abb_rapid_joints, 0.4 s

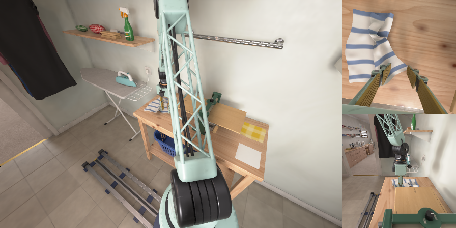R joints 47 46 106 0 29 40, 546 -553 33, -1 1 -100, -100 -4 1, 62. Torso joints 162. Camera 26 141 749, 41 -62 -67, -83 -56 0
MoveAbsJ [47.0,45.7,105.7,0.2,29.4,40.4], vmax, fine, tool0;
g_MoveTo 61.6;
Set_torso [162.2];

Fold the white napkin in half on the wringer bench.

MoveAbsJ [47.0,46.0,105.7,0.2,29.1,40.4], vmax, fine, tool0;
